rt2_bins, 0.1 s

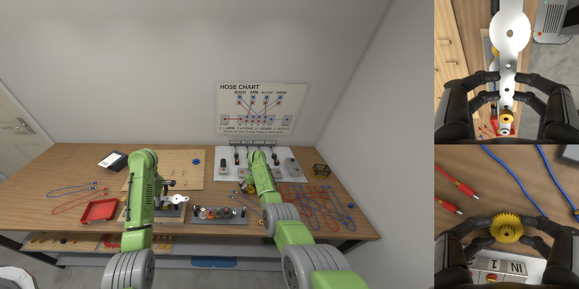R 648 -173 6, -1 0 -100, -27 96 1, 42, tips 18 -29 131, 18 29 130, -18 28 130, -18 -27 130. L 484 271 148, 0 0 -100, -100 -1 0, 18, tips 18 18 129, 18 -16 130, -18 -16 130, -18 17 130. Base. Camera 121 3 777, 77 3 -63, 3 -100 0

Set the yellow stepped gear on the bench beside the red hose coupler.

0 128 128 127 128 128 128 201 128 128 128 128 128 128 128 128 128 128 128 128 128 128 128 128 128 128 249 128 128 128 128 128 128 128 128 128 128 128 128 128 128 128
